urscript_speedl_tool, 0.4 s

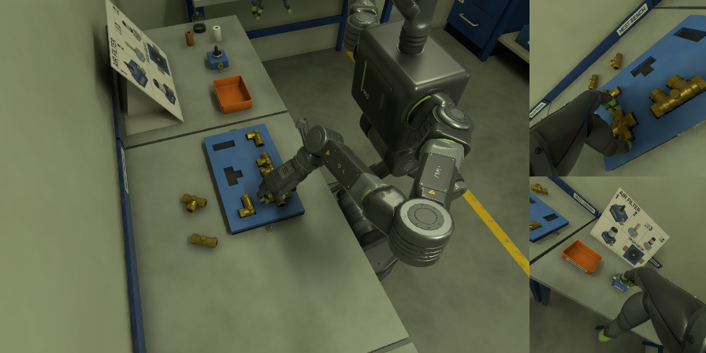R 24 611 1173, 0 100 0, -96 0 -28, 96, tips 15 -12 123, 21 106 124, 4 106 125, -13 107 122, -28 104 102. L 33 799 539, 0 100 0, 95 0 30, 58, tips 15 -9 125, 24 -83 126, 6 -83 125, -11 -43 56, -22 -42 51. Camera 835, 0 80 60, 100 1 0

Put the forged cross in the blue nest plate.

speedl(in_tool([0.000, 0.000, 0.000, 0.00, 0.00, 0.00]), a=5) # right
rq_move(0) # right
set_thumb([0.000, 0.000, 0.000]) # right
set_index([0.000, 0.000, 0.000]) # right
set_middle([0.000, 0.000, 0.000]) # right
set_ring([0.000, 0.000, 0.000]) # right
set_little([0.000, 0.000, 0.000]) # right
speedl(in_tool([0.000, 0.000, -0.010, 0.00, 0.00, 0.00]), a=5) # left
rq_move(87) # left
set_thumb([-0.002, 0.067, 0.007]) # left
set_index([0.003, -0.038, 0.003]) # left
set_middle([-0.001, -0.038, 0.006]) # left
set_ring([0.000, 0.000, 0.000]) # left
set_little([0.000, 0.000, 0.000]) # left
